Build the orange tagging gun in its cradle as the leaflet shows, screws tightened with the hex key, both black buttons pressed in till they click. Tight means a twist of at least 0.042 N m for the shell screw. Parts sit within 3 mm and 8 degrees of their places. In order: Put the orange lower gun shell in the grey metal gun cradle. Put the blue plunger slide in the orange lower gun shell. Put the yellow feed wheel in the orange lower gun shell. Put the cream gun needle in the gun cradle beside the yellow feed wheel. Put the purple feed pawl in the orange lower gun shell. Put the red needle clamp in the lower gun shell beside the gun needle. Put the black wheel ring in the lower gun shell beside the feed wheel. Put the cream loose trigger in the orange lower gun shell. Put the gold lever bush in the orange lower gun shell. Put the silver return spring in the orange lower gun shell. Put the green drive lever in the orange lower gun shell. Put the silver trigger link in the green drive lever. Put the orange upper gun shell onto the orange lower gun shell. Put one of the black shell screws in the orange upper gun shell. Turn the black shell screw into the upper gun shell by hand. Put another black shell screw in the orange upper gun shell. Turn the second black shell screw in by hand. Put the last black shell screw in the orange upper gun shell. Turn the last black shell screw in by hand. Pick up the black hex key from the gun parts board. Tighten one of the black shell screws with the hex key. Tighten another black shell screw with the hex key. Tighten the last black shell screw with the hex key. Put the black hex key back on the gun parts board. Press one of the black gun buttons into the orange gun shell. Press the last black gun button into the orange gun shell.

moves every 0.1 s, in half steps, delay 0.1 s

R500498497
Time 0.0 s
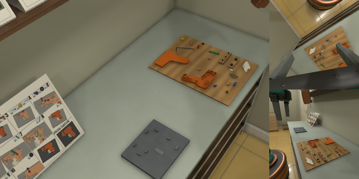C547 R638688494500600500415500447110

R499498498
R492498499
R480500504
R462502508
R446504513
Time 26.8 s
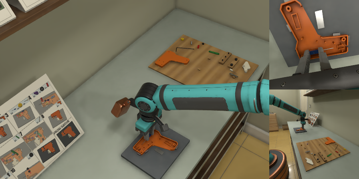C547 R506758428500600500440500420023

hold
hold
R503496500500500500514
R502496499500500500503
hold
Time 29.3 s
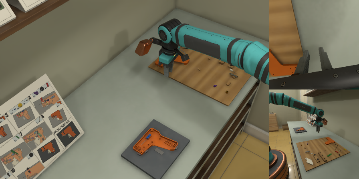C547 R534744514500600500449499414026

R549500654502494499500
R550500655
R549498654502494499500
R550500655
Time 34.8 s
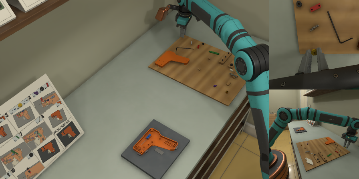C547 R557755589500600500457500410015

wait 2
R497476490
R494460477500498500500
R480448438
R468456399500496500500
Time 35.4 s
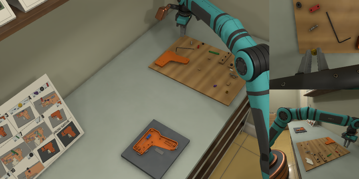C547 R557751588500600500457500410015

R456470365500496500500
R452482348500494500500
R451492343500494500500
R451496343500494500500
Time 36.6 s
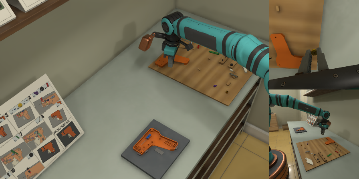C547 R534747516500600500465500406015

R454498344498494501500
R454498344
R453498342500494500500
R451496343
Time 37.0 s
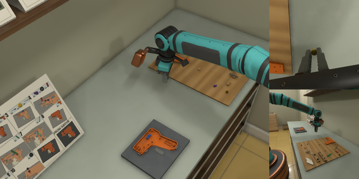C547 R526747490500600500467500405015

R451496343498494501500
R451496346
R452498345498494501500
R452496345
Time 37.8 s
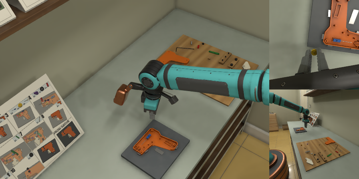C547 R508747436500600501473501404015

R461510371498496501500
R467518395
R478526430498498501500
R488530461498498501500
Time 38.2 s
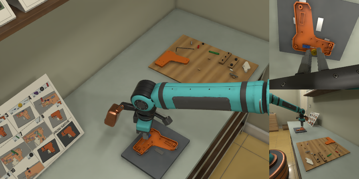C547 R503749418500600501475501403015

R496524485
R499512496
hold
hold
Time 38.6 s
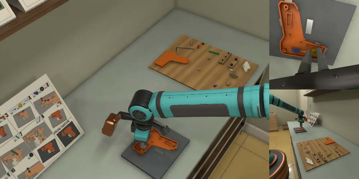C547 R501753415500600500476500403015

hold
hold
hold
R504498502
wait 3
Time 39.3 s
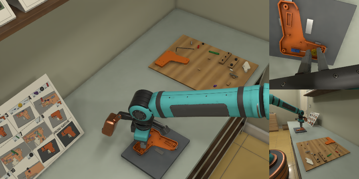C547 R502753415500600500476500403015

hold
R503502500
R503504500500502500500
R503508500
R503506500
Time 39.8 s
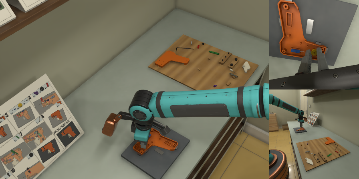C547 R502754415500600500475500403015

R504506499
R504506499
R502508499
R502508499
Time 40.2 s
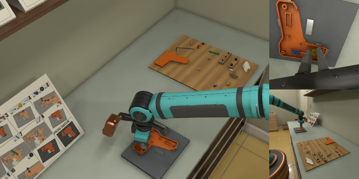C547 R502756415500600500475500403015

hold
R503502500
hold
hold
R502496499500500500503
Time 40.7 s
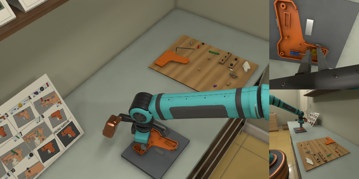C547 R502757415500600500475500403015

hold
hold
R503492500
R503484500
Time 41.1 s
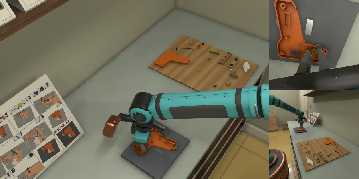C547 R502756415500600500475500403018

R503474500
R509458505500498500500
R524440519500492500500
R547434544500486500505
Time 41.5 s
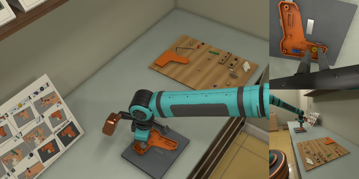C547 R503751416500600500476500403018

R574446574500480500500
R596468597500478500500
R609486610500476500500
R614494613500474500500
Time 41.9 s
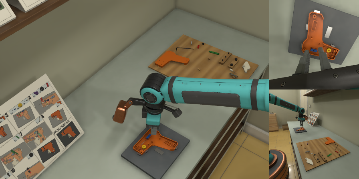C547 R516744430500600500488500401023

R614496613500474500500
R615498615502474499500
R615498615502474499500
R615498615502474499500
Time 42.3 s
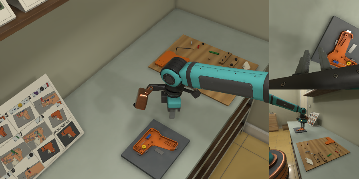C547 R535744449499600499503499400023

R614500613502474499500
R613500615502474499500
R613500615502474499500
R614500616502474499500
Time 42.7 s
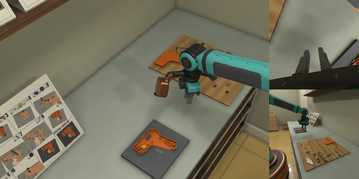C547 R555744470499600499520499402023

R614500616503474497500
R615500615503474497500
R613498615503474497500
R614498613502474499500
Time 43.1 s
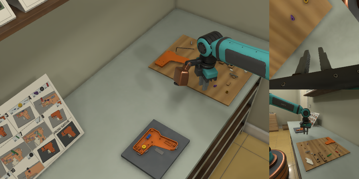C547 R571744486499600499532500405023

R613498615502474499500
R614500616502474499500
R614498616502476499500
R611504613502476499500
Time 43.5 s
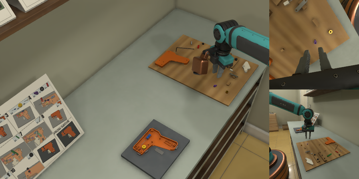C547 R592744508499600499548500412023

R609510610500476497500
R595524596502476496500
R575540575502480496500
R549550550503484497500
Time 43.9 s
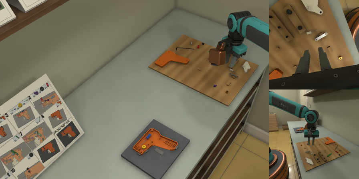C547 R606747522499600499558500418023

R526550525502490499500
R510540510
hold
hold
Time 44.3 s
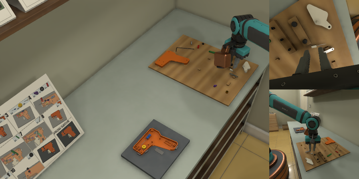C547 R610755525500600499561500421023

hold
R499498498
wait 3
R497498497
R496498495
hold
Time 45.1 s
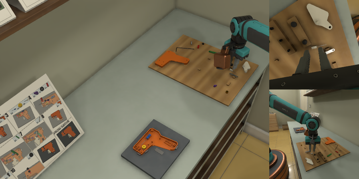C547 R609755525500600500561500421023

hold
hold
hold
R500506497
R499516496
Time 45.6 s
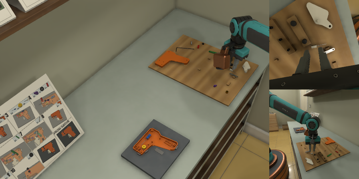C547 R609755525500600500561500421023

R499522496
R499522496
R499518496
R500512497
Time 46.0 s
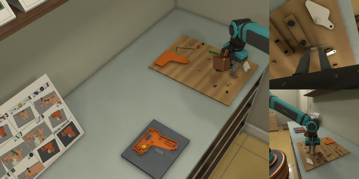C547 R609759525500600500561500421023

R499508498
hold
hold
R500498497
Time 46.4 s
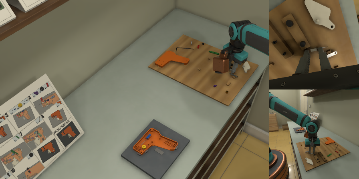C547 R609761525500600500561500421023

hold
hold
R500498497500502500488
hold
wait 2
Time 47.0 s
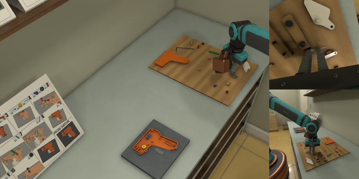C547 R609761524500600500560500420015

R499494498
R499490498500500500496
R499482498502500499505
R499474498
R500470497
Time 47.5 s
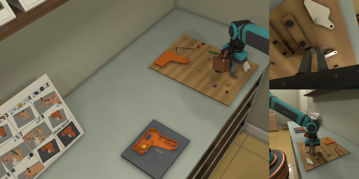C547 R609759525500600500560500420014

R500470497
R500476497
hold
hold
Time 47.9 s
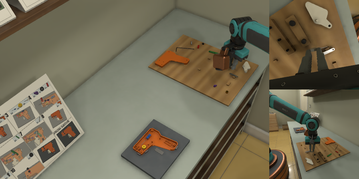C547 R609755524501600500560500420014

hold
hold
R494476492500504500500
R483458483500510500500
R455448454500520500500
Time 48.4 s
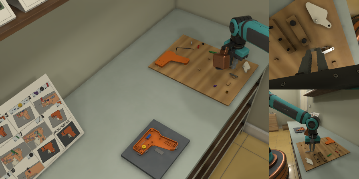C547 R609753524501600500560500420014

R424456423500528500500
R396474399500534500500
R386484387501536502500
R382494385500538503500
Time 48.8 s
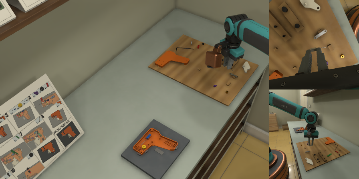C547 R596747513501600500546500411014

R380498383500538503500
R379498382498538501500
R379500382498538501500
R381498381500538503500
